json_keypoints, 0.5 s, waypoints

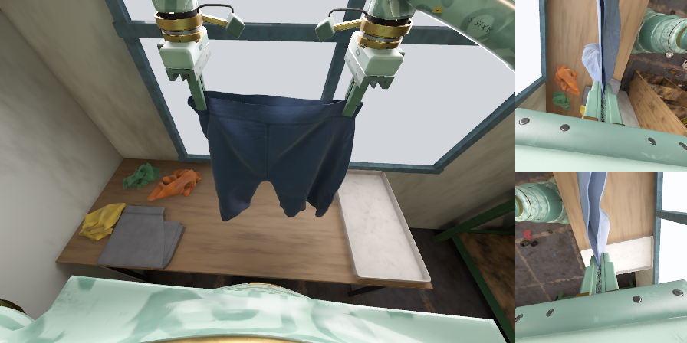R 455 -152 1418, 0 0 -100, 100 4 0, 3. L 443 158 1421, 0 0 -100, -100 -2 0, 3. Base. Head 5 52. Camera 88 7 1652, 61 5 -79, 9 -100 0
{"right": {"points": [454.0, -152.2, 1537.8, 442.9, -152.2, 1417.8, 466.2, -151.3, 1417.9]}, "left": {"points": [442.9, 158.3, 1541.4, 431.7, 157.9, 1421.4, 455.0, 158.5, 1421.5]}, "base": [0.0, 0.0, 0.000], "head": [0.088, 0.906]}

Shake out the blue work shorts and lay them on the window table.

{"right": {"points": [454.2, -152.3, 1538.0, 444.7, -152.2, 1417.9, 464.7, -151.4, 1418.0]}, "left": {"points": [443.9, 158.6, 1541.1, 434.4, 158.2, 1421.0, 454.4, 158.7, 1421.1]}, "base": [-0.2, 0.0, 0.000]}
